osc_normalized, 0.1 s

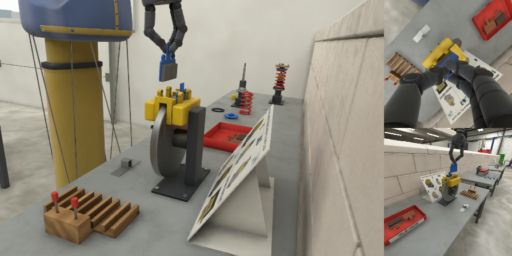R 775 -246 428, 5 18 -98, 51 84 18, 0, tips 0 -8 175, 15 2 175, -15 8 177. Base. Camera 1347 -891 463, -56 77 -31, 80 60 6

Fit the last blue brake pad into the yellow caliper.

[-0.004, 0.005, -0.056, 0.006, -0.024, 0.018, 1.00, 0.000, 0.000, 0.000, 0.000, 0.000, 0.000, 0.000, 0.000, 0.000, 0.000, 0.000, 0.000]
